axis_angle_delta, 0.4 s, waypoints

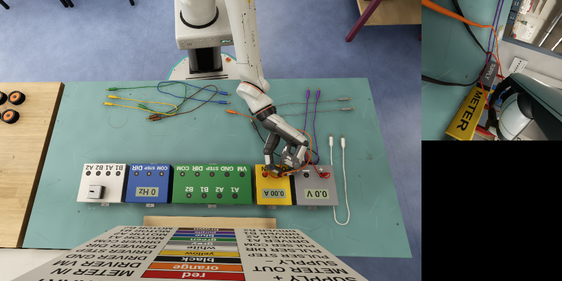R 797 227 72, 91 -23 -34, 25 97 1, 0, tips 22 55 155, 29 79 159, 9 64 89, -15 61 80, -31 59 72. Base. Camera 896 23 774, -32 -2 -95, 7 100 -5

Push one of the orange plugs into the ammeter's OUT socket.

position: -0.1 -0.1 0.1; rotation: -0.73 0.68 0.11 0.5; thumb: 0.3 0.6 -0.2; index: -0.1 -0.9 -0.5; middle: 0.0 0.0 0.0; ring: 0.0 0.1 0.0; little: 0.1 -0.1 0.0
base: 0.0 0.0 0.0
